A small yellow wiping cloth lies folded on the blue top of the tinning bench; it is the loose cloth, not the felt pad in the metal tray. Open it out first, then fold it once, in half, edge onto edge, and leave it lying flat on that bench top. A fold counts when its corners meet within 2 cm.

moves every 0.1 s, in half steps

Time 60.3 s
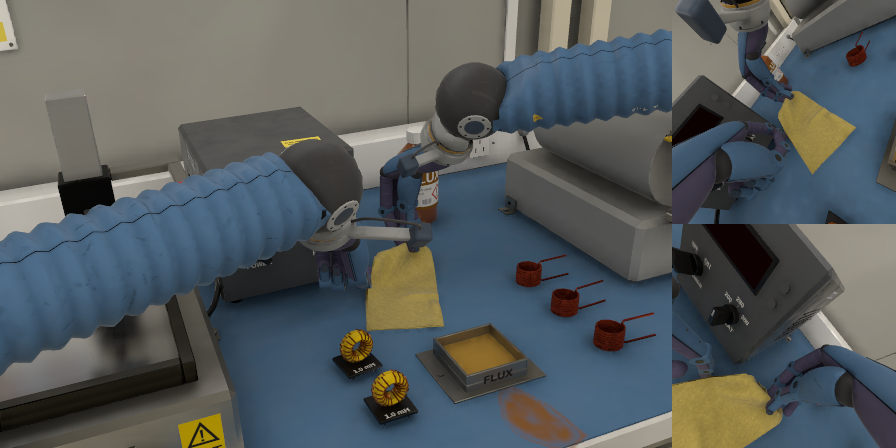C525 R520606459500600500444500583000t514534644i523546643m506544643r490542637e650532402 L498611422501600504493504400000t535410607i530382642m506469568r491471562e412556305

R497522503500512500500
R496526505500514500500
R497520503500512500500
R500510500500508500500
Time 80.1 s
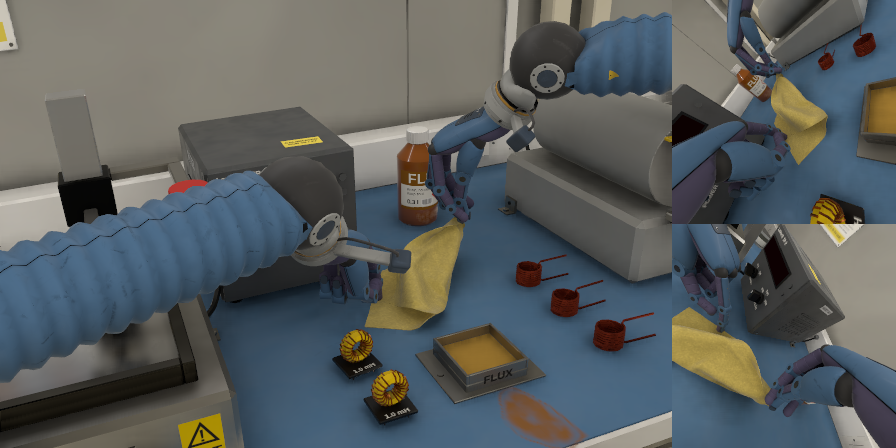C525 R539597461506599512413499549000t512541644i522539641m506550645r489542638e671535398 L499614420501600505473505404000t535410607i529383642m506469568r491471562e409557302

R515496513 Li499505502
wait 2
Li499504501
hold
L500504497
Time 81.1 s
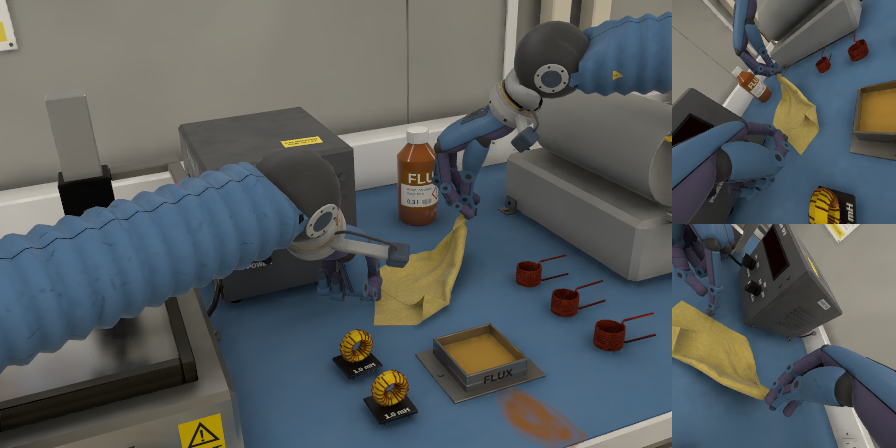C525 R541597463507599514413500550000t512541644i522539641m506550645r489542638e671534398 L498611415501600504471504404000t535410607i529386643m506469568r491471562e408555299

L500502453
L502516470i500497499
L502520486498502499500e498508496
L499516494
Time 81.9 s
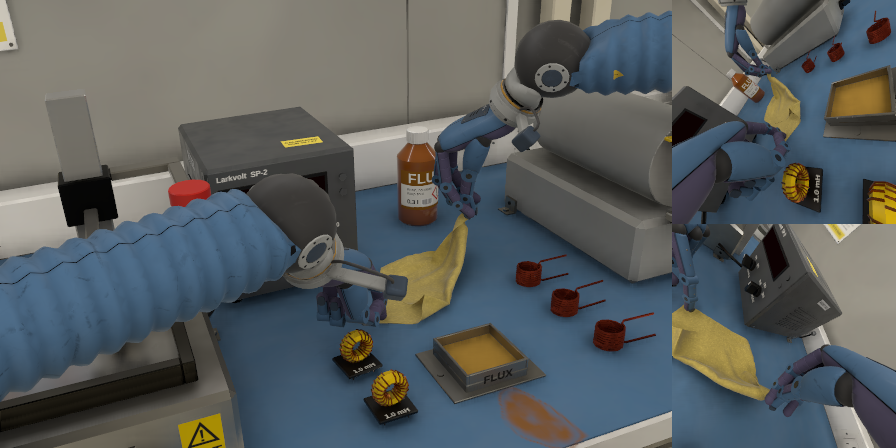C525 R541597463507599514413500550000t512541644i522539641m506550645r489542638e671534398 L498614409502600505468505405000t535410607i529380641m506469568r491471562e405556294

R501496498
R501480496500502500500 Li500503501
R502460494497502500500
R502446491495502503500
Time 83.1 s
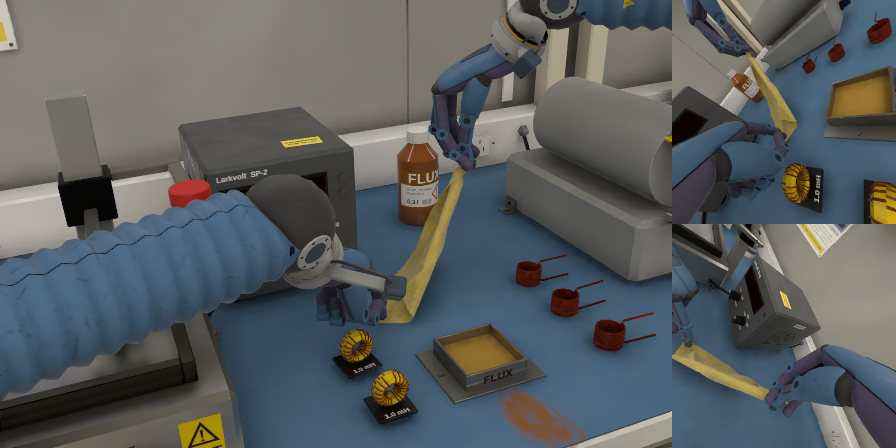C525 R539576457504600508415499553000t512541644i522539641m506550645r489542638e672526396 L498614409502600505468505405000t535410607i530381642m506469568r491471562e405557294

hold
hold
hold
hold
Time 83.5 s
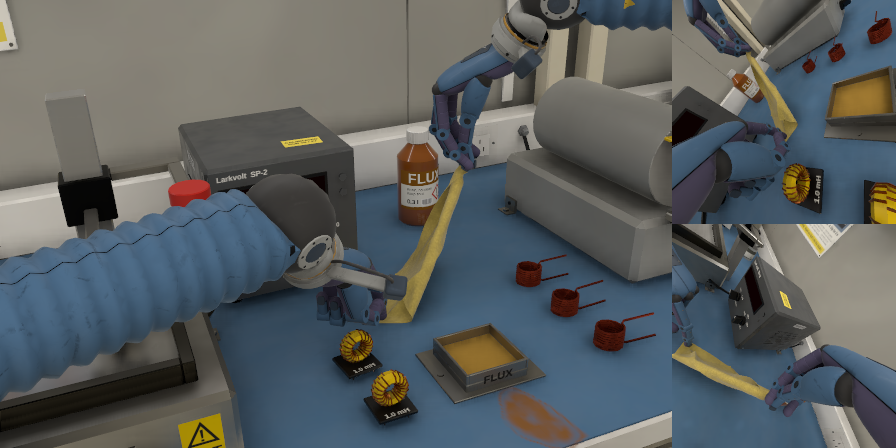C525 R539577457504600508415499553000t512541644i522539641m506550645r489542638e672526396 L498614409502600505468505405000t535410607i530381642m506469568r491471562e405556294

Li500506502
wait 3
Li500506502
R498490490500504500500
R495478475496514502500 Li500507502
R492466460495522503500 L501504496
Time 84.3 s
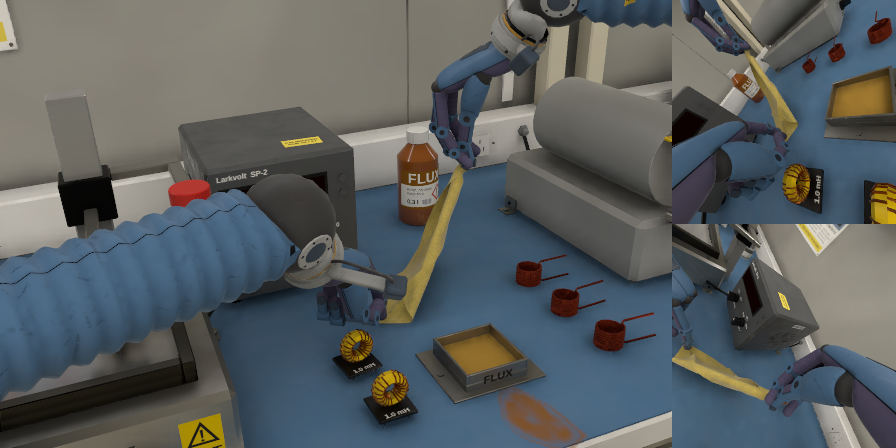C525 R538576455504600507417500555000t512541644i522539641m506550645r489542638e672524396 L498614409502600505468505405000t535410607i530381642m506469568r491471562e405556294

R491460451496528505500
R497464448496530505500
R505476450495532503500m500490495
R514486452496532505500t504516496
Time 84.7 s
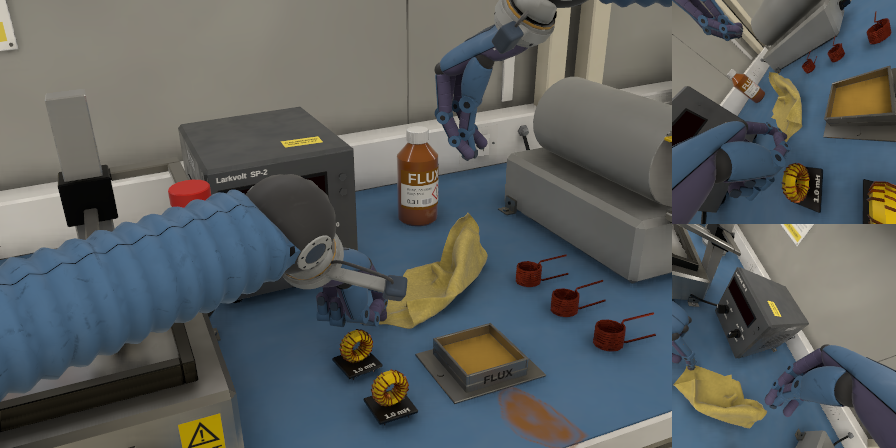C525 R537569445502600503430499571000t512543643i522538641m506549644r489542638e673518394 L498614409502600505468505405000t535410607i530382642m506469568r491471562e405556294

R518494453497532503500 Li499505502
R521496453497532503500t502496500i501504501m500495497r500503500e504482493
R521500450499532502500t502496500i501506501m500496497r500504500
R518500450500532500500 Li499505502
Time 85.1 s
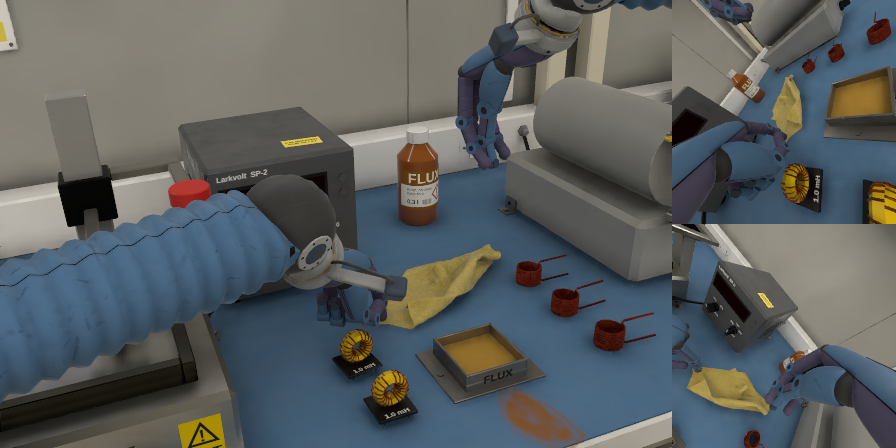C525 R541568434499600501452499588000t512541643i523540641m506549644r489544638e676515392 L498614409502600505468506405000t535410607i530382642m506469568r491471562e405557294

R515500457498528499500m500496498
R510502469498520499500t502497500i501504502 Li499505502
R506500484t501497500i502504502m499496499
R502498494t501496500m499497499 Li499504502
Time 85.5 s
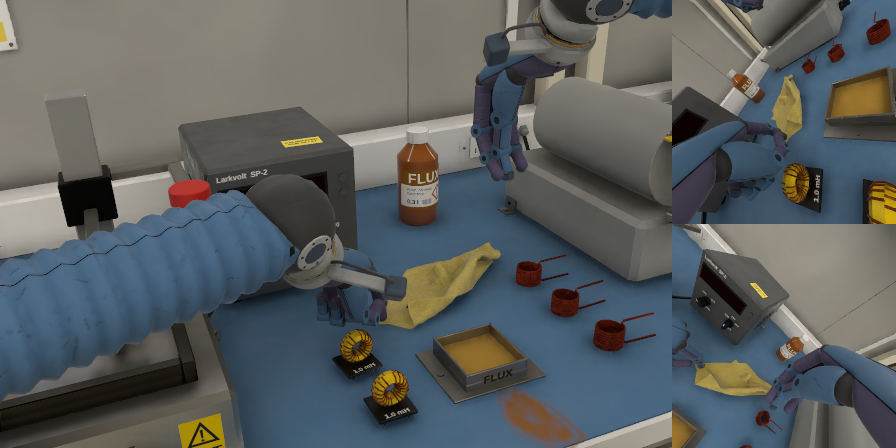C525 R543569427500600501466499594000t513541642i523541641m506550644r489546638e676513391 L498614409502600505468505406000t535410607i530382642m506469568r491471562e405557294

Ri502504502
Rt500496500
hold
Ri502504502
hold
Ri502504502 Li499503501
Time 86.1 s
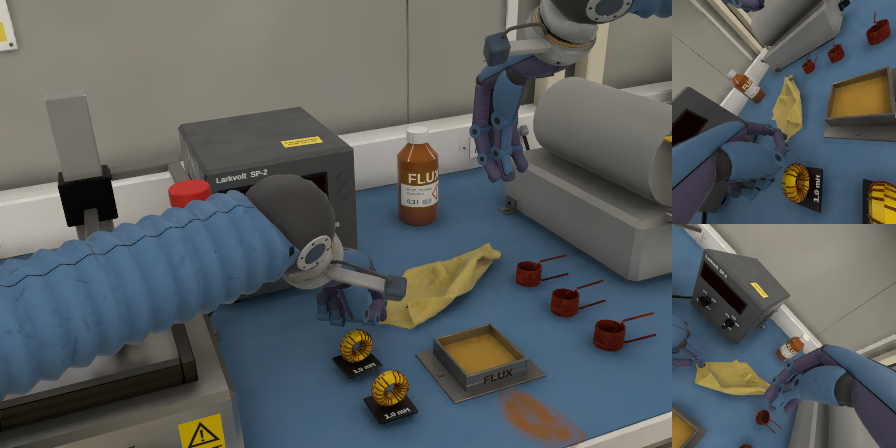C525 R543569427500600501466499594000t513540643i525545643m505549644r489546638e676513391 L498614408502600505468506406000t535410607i530382642m506469568r491471562e405557294

Rt499497499m500498499
hold
hold
hold
Li499503501
Ri499500499
hold
hold
Ri499499500 Li499502501
hold
hold
hold
hold
hold
Rt499496499i499498499
hold
hold
Li500504501
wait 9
Li499504502
hold
Rm499499500
hold
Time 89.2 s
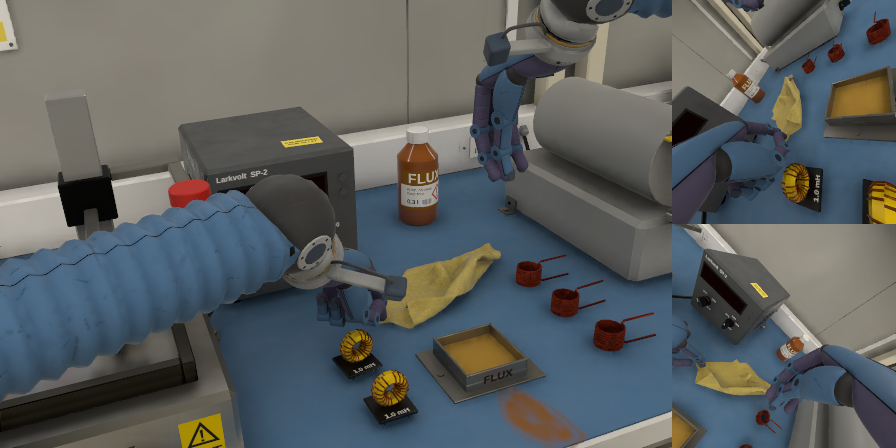C525 R543569427500600501466499594000t513540643i524546643m505549644r489546638e676513391 L498614408502600505468505405000t535410607i529382642m506469568r491471562e405557294

hold
hold
Rm501498499
Rt500496499
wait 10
Li500505501
hold
hold
hold
hold
hold
Li499505502
hold
hold
Li499505503
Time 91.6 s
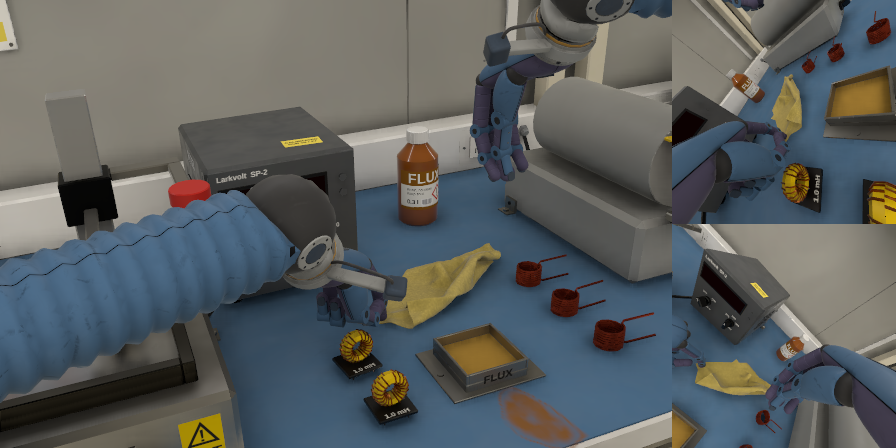C525 R543569427500600501466500594000t513540643i524546643m505549644r489546638e676512391 L498614409502600505468505405000t535410607i530382641m506469568r491471562e405557294

hold
hold
hold
hold
hold
Li500504501
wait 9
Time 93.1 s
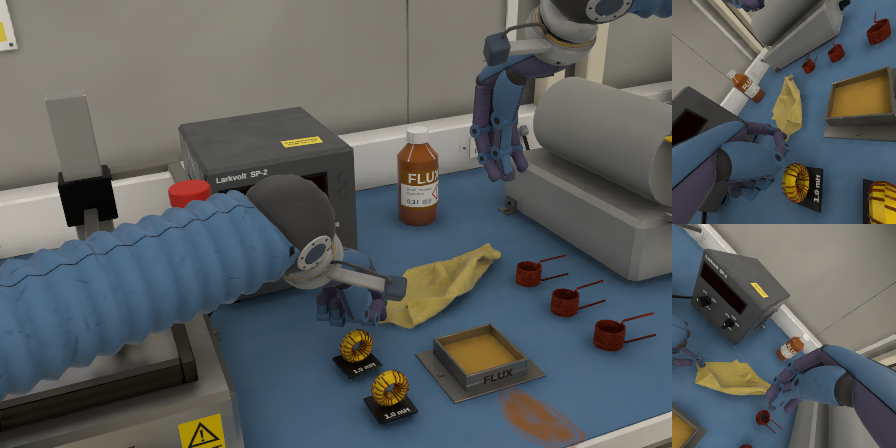C525 R543569427500600501466500594000t513540643i524546643m505549644r489546638e676513391 L498614409502600505468506405000t535410607i530382642m506469568r491471562e405557294

R487510510 Li499505501
R472524521502498501500t500493500i500502500m500501499r500504500
R457538532503496503500t500484500i501510500m500508498r500512500
R451546537503494503500t500477500i501515500m500515499r500519500e451526522
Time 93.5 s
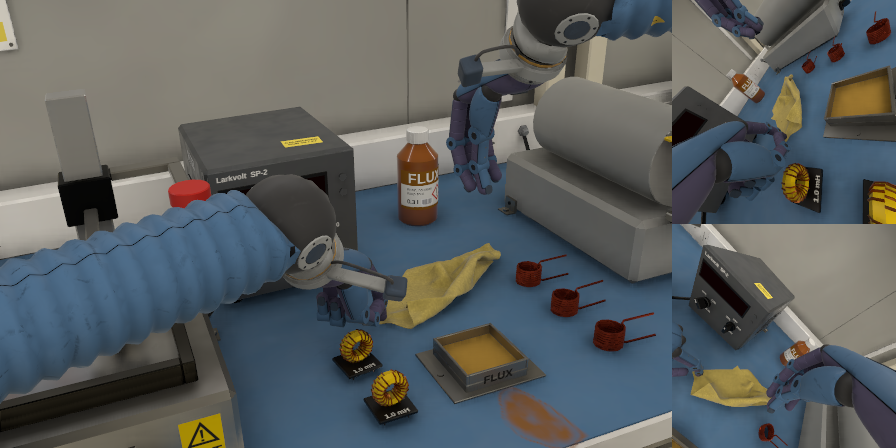C525 R537576432499600501464498593004t514534644i525552643m505554643r489554638e671515394 L498614409502600505468505405000t535410607i530382641m506469568r491471562e405557294

R447550542504494501500t500479500i500516499m501514499r500514500e445528522
R444550545504494501500i499510500m501510500r500509500e440532523 Li499506502
R444554545504494501500i498505500e441534521
R444554545505494504500t500496500r500502500
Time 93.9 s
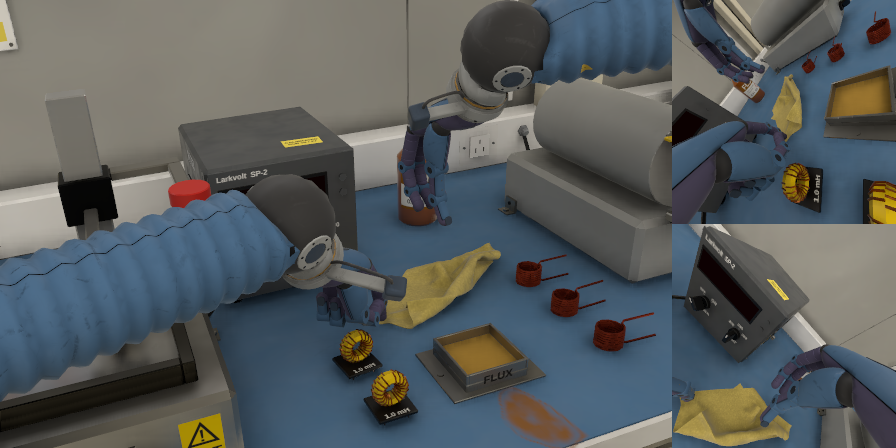C525 R524587443499600504459496591031t514519644i523565643m506566643r489566638e659521398 L498614409502600505468505405000t535410607i530382641m506469568r491471562e405557294

R446556543505494504500 Li499504502
R451560540503494503500t501498500m500499499
R459560534 Li499505502
R470560524i500501500 Li499505502
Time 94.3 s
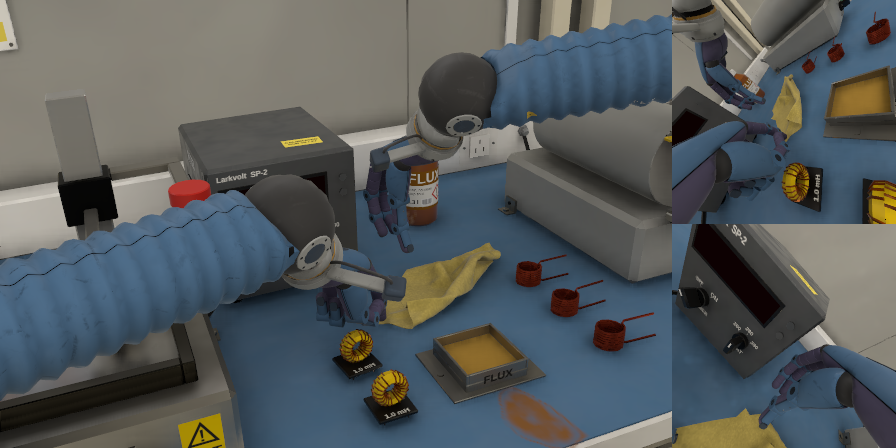C525 R514601451498600505456495590034t515517644i523565643m506566642r489567638e648529401 L498614408502600505468505406000t535410607i530382642m506469568r491471562e405556294

R482552516
R488536511502500501500 Li499504502
R496516505
R500502500
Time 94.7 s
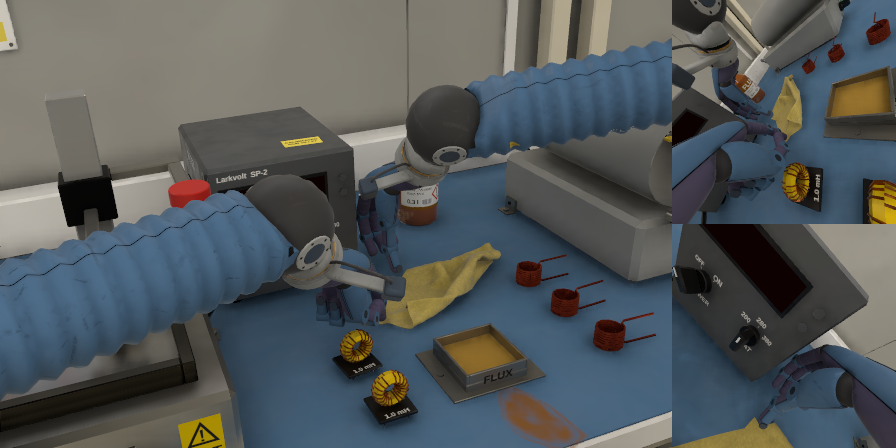C525 R512608453497600506456494590034t515517644i523566643m506566642r489567638e644534403 L498614408502600505468506406000t535410607i529382642m506469568r491471562e405556294

hold
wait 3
R503498500
R504498501
hold
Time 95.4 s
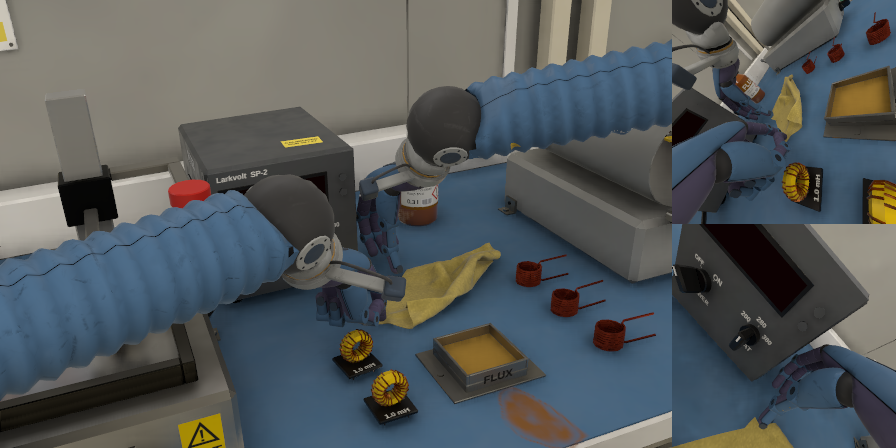C525 R512608453497600506456494590034t515517644i523566643m506566642r489567638e644534403 L498614408502600505468506406000t535410607i529382642m506469568r491471562e405556294

hold
R501496498
R501498498 Li500503501
R503508497
R504518495
R503518497502500501500
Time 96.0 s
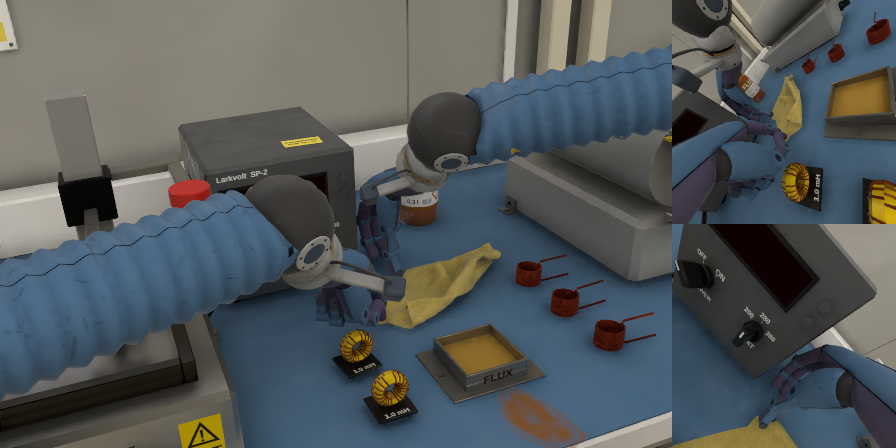C525 R512611453497600506456494590034t515517644i523566643m506566642r489567638e644535403 L498614408502600505468506406000t535410607i530382642m506469568r491471562e405557294

R501512498 Li499503501
R501504498
hold
hold
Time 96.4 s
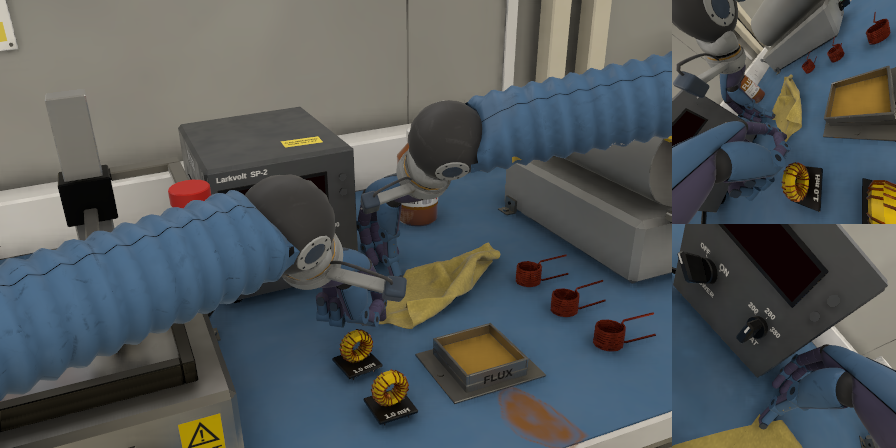C525 R512612453497600506456493590034t514517644i523566643m506566642r489567638e644536403 L498614408502600505468505405000t535410607i529382642m506469568r491471562e405556294

R502504510500504500500
R503504518500508500500
R504502524500510500500
R506502524502512501500
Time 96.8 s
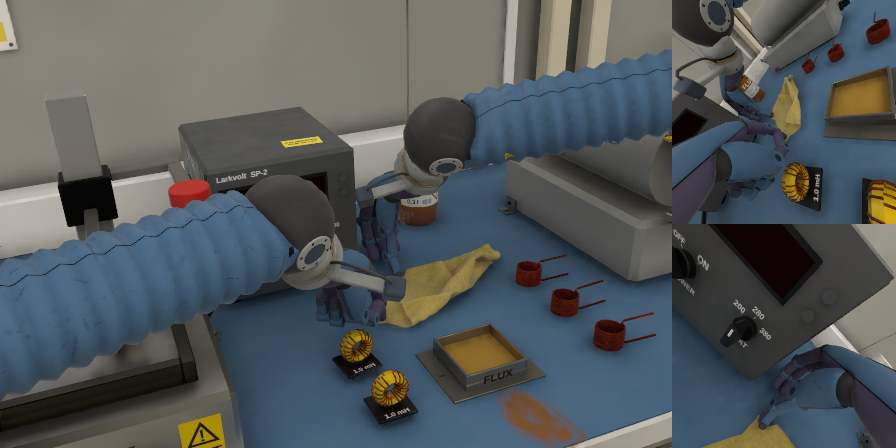C525 R512612456497600506461494592035t515516644i523566643m506566642r489567638e642536403 L498614408502600505468505406000t535410607i529382642m506469568r491471562e405557294

R511502525503514500500t500501500
R515502528501514498500e486504501
R517502527500516500500e486502501
R518502528502516501500
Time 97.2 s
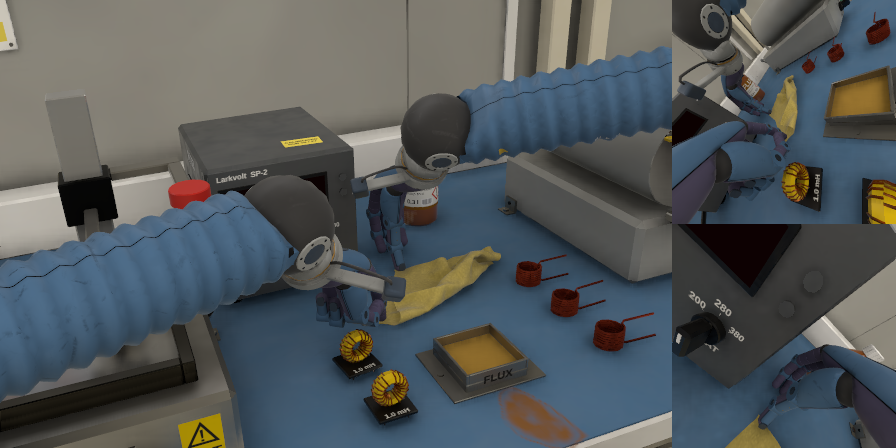C525 R514612462498600506471494595035t515516644i523566643m506566642r489567638e641536403 L498614408502600505468506406000t535410607i529382642m506469568r491471562e405557294

R518502528503516500500
R519502527502516501500
R518502525500516500500
R518502525501516498500
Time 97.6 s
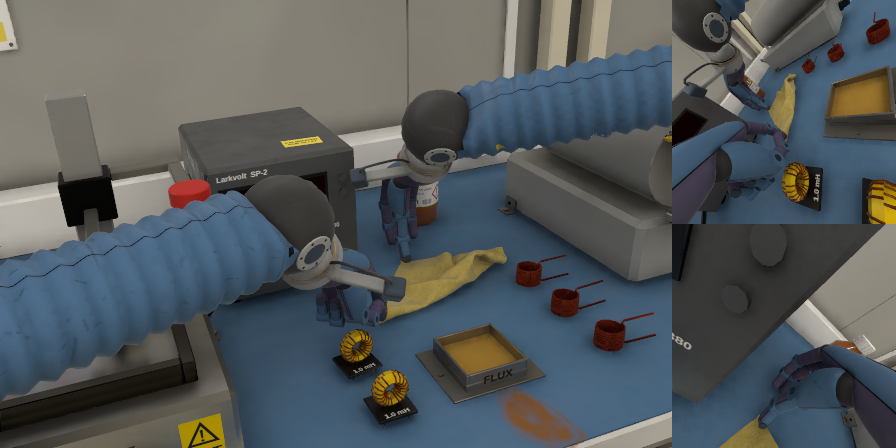C525 R518612468499600506483494598034t515517644i523566643m506566642r489567638e640536403 L498614408502600505468505406000t535410607i530382642m506469568r491471562e405557294

R511502515t499501500
hold
hold
hold
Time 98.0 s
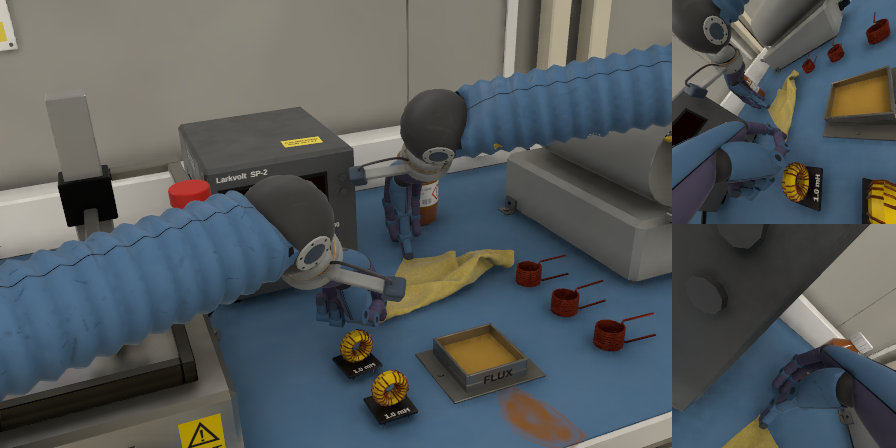C525 R519612469499600507486493599034t515517644i523566643m506566642r489567638e639536403 L498614408502600505468505406000t535410607i530382642m506469568r491471562e405557294

R503502500
Rt500501500
hold
hold
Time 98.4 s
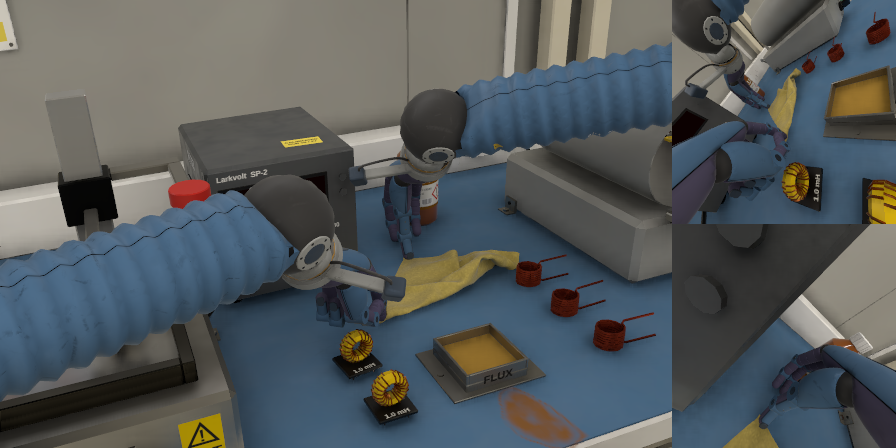C525 R519612470499600507486493599034t515517644i523566643m506566642r489567638e639536403 L498614408502600505468505406000t535410607i530382642m506469568r491471562e405557294

R504490495500496500500
R505480491497490500500 Li500503502
R506480487496480499500
R506488484494472498500t500499500
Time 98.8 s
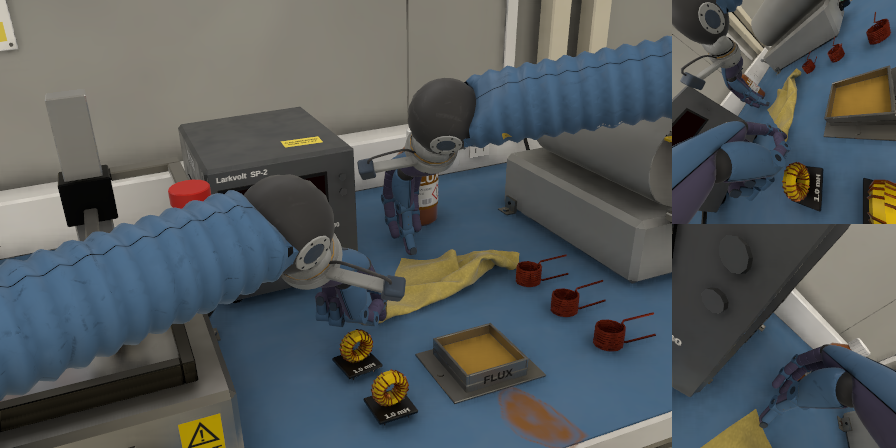C525 R519609468499600505478495597033t515518644i523566643m506566642r489567638e642535403 L498614408502600505468506406000t535410607i530381642m506469568r491471562e405557294

R504496483491468498500
R503498484491468498500 Li499504501
R504502485491470498500
R506506484491474498500
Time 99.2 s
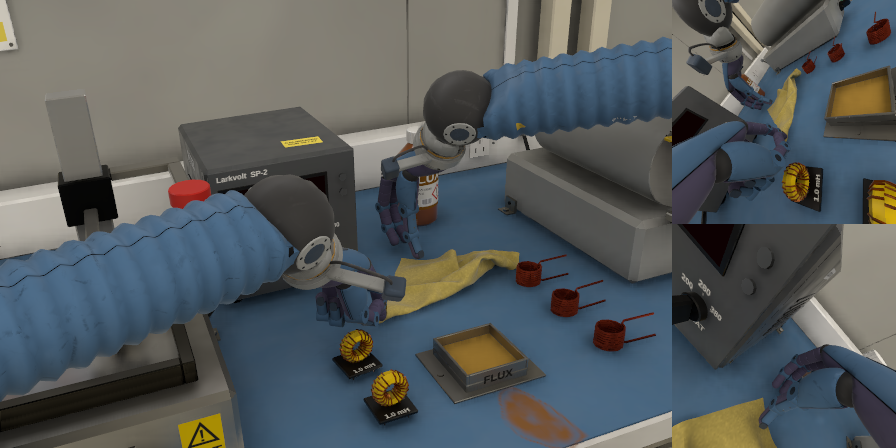C525 R520610464502600498454502589034t515517644i523566643m506566642r489567638e646536403 L498614408502600505468506405000t535410607i530381642m506469568r491471562e405557294

R505512488496484499500
R504514493
R503510497 L501504498i500504501
hold
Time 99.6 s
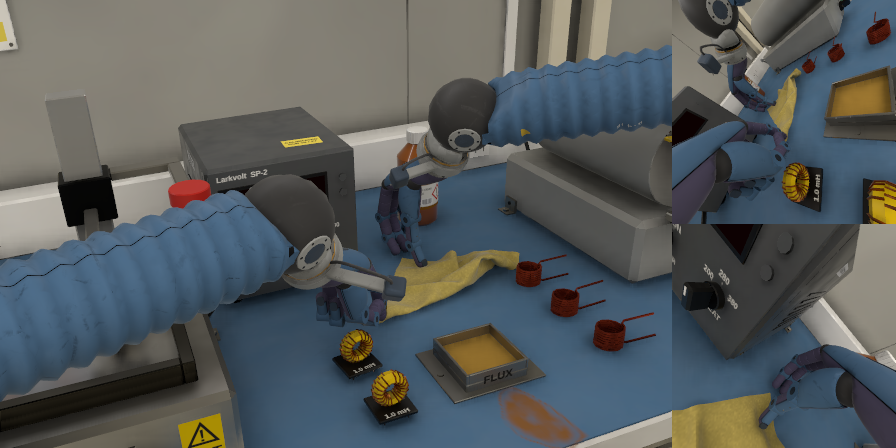C525 R520612463502600497450503586034t514517644i523566642m506566642r489567638e648538403 L498614408502600505468505405000t535410607i530381641m506469568r491471562e405557294

hold
R503500497t500504500i500496500m500497500r500496500 Li499505502
R504500495t500505500i500494500m500496500r500495500
R505500494t500505500m500496500r500495500
R505500494t501505500i500494500m500496500r500495500
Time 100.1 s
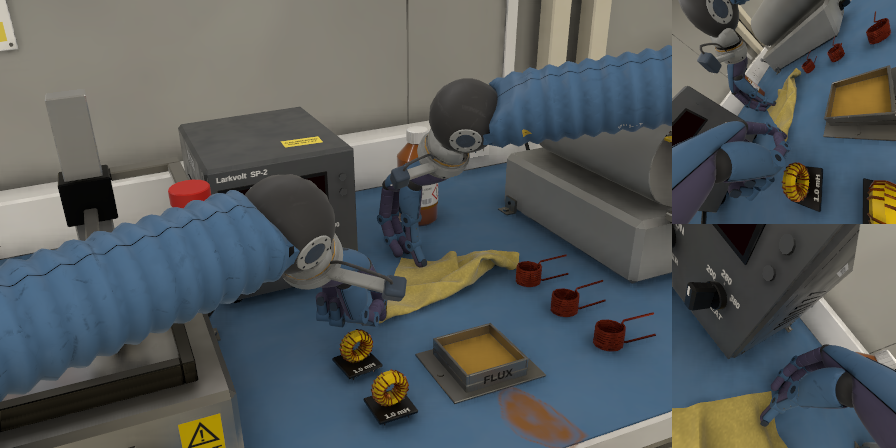C525 R521612462502600497450503586026t514521644i523561642m506562642r489562638e648538403 L498614408502600505468505405000t535410607i530381642m506469568r491471562e405557294

R505500494t501505500i500494500m500496500r500495500
R505500494t501505500i500494500m500496501r500495500
Rt500505500i500494500m500496501r500495500
R505500494t500505500i500494500m500495500r500495500 Li499506502
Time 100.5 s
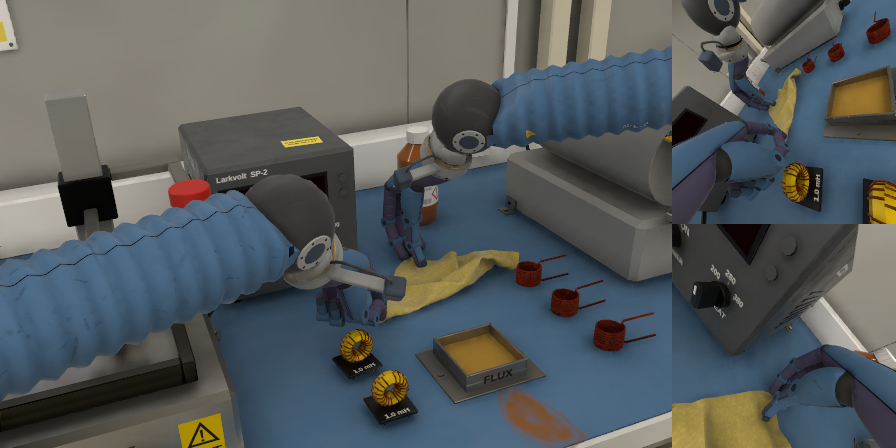C525 R521612461502600497450503586016t515525644i523554643m506558642r489556638e649538403 L498614408502600505468505405000t535410607i530381642m506469568r491471562e405557294

R505500494t500505500i500494500m500494500r500495500
R505500494t500505500i500494500m500494500r500494500
R505500494t500505500i500494500m500494500r500494500
R505500494i500494499m500494499r500494500
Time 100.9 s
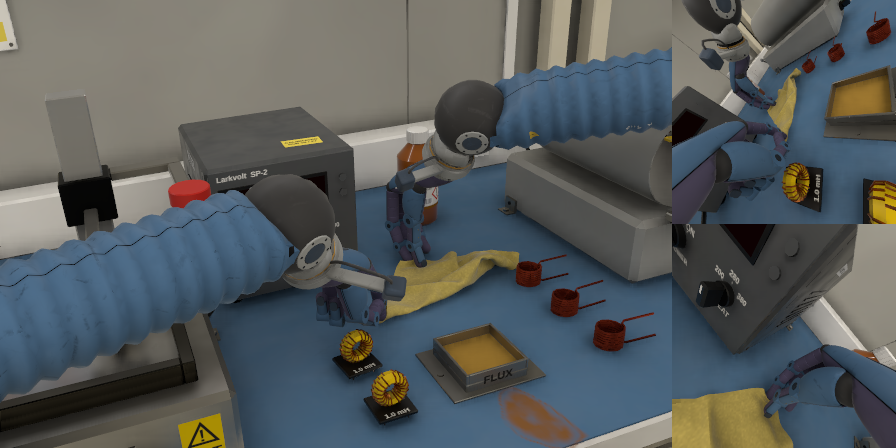C525 R522612460502600497450503586002t514531644i523546643m506550643r489548638e650537402 L498614409502600505468505405000t535410607i530382642m506469568r491471562e405557294

Rt500504499i500495499m500494499r500494500
Rt500504499m500495499r500495500
Rt501505499m500495500
Rt501505500i498495498m500499499
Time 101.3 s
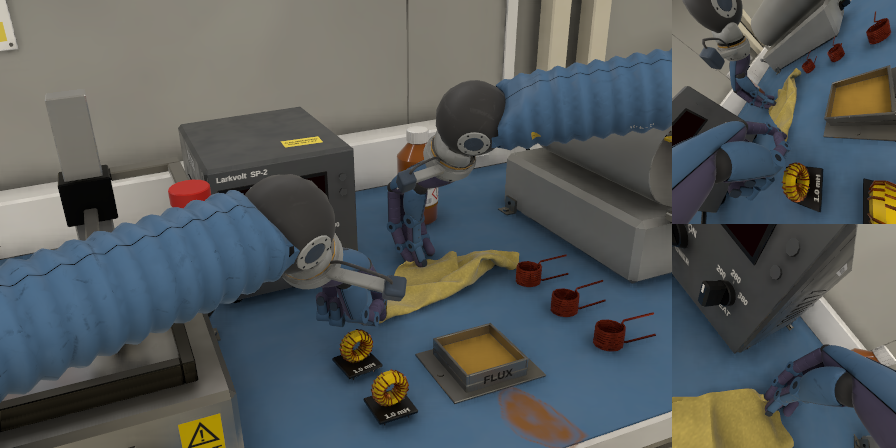C525 R522612460502600497450503586000t514532644i524544643m506544643r489542638e650537402 L498614409502600505468505405000t535410607i530382642m506469568r491471562e405557294

Rt502515499i497491496m500496498 Li499506503
Rt502525497i495486493m500494496
Rt503528496i495486493m500493496
hold
R501496498
R504480495502498501500m499492496
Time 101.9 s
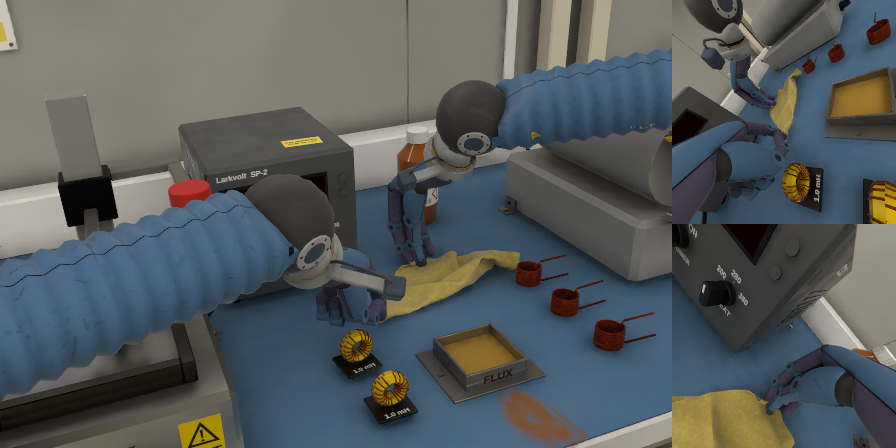C525 R522612459502600497450503586000t514534644i524543643m507545643r489542638e650537402 L498614409502600505468506406000t535410607i529382643m506469568r491471562e405557294

R509460489506494502500 Li499506501
R514446483506490502500e526478493 Li500504501
R517446483503488503500e524476494 Li499505501
R516454484502490501500e521482494
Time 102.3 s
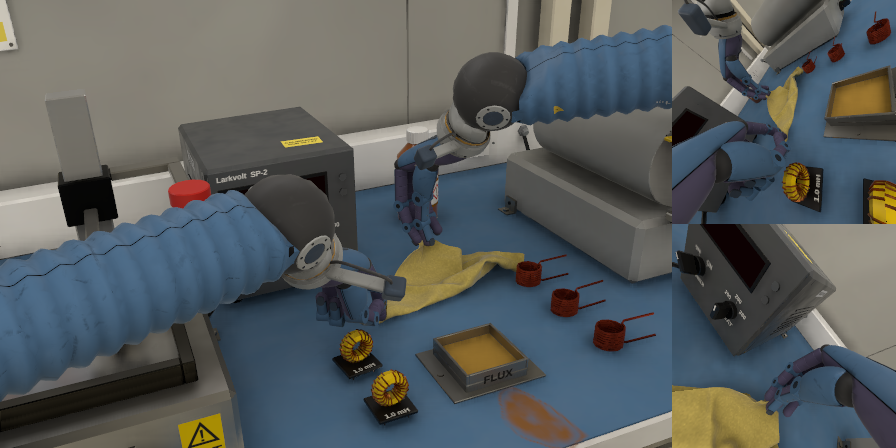C525 R525602456500600501443499582000t514534644i524543643m506545643r489542638e656532401 L498614408502600505468505405000t535410607i530382642m506469568r491471562e405557294

R513464485500492500500e513496497
R508478491e503500500
Li500504502
hold
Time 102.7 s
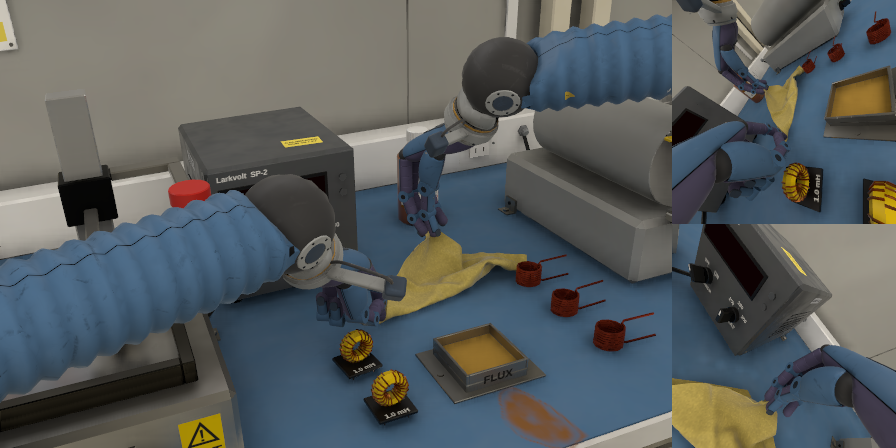C525 R526599455500600501441500581000t514534644i524543643m506545643r489542638e658531400 L498614409502600505468505405000t535410607i529382642m506469568r491471562e405557294

hold
hold
hold
R506484484500496500500
R510470466500494500500 Li500503501
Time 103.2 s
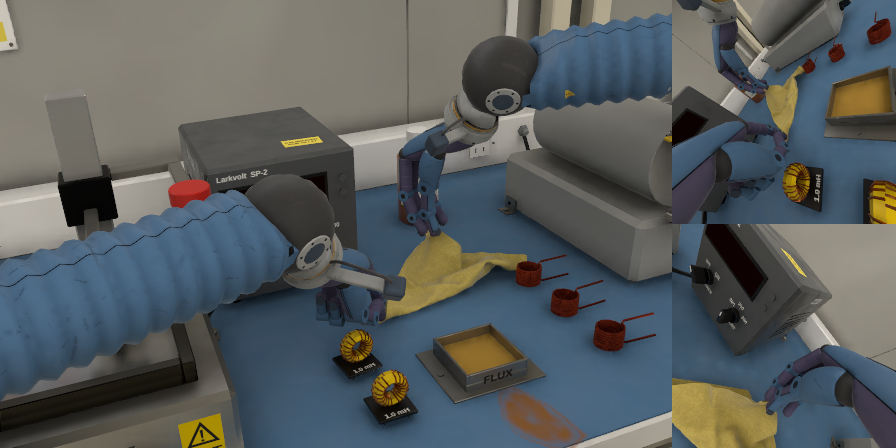C525 R526598454500600500440500580000t514534644i524543643m506545643r489542638e659530400 L498614409502600505468506405000t535410607i530383642m506469568r491471562e405557294

R513462459500492500500
R516464456500490500500
R518470453500488500500
R522478448499488502500
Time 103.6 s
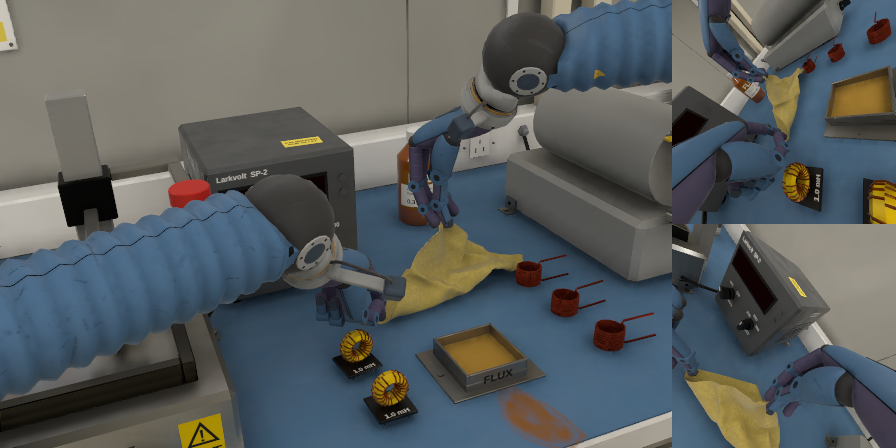C525 R529591445500600501435499576000t513534644i524543643m506545643r489542638e665527398 L498614408502600505468505405000t535410607i530382642m506469568r491471562e405557294

R528490451499488502500 Li500503501
R533502454500488500500e533504491
R537514458498488499500e536508491
R536524463498490499500e538516492
